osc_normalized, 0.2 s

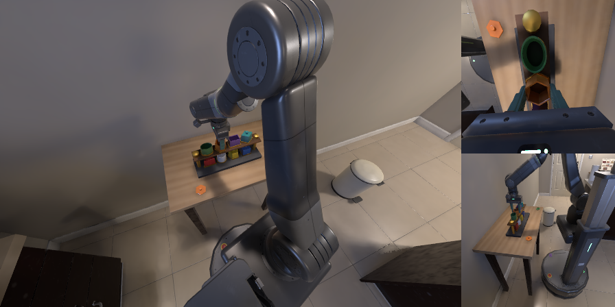R 114 483 972, 0 0 -100, 24 97 -1, 45. Base. Head 54 52. Camera -127 63 1519, 36 50 -79, 81 -58 0

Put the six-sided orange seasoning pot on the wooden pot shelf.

[0.000, 0.002, -0.001, 0.000, 0.000, 0.000, -0.09, 0.000, 0.000, 0.000, 0.000, 0.000]
